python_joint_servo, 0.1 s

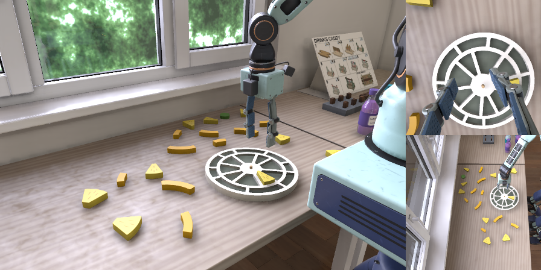R joints -126 -46 -122 125 -65 48 136, 416 -62 106, 0 -7 -100, -100 -4 0, 62. Torso joints 352. Base. Camera -126 521 466, 74 -53 -42, -58 -81 0
arm.servo_j([-2.197, -0.809, -2.131, 2.182, -1.127, 0.833, 2.368])
arm.gripper.move(0.062)
torso.move(0.352)
base.move(0.000, 0.000, 0.000)

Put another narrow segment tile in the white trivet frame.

arm.servo_j([-2.211, -0.859, -2.150, 2.075, -1.170, 0.887, 2.197])
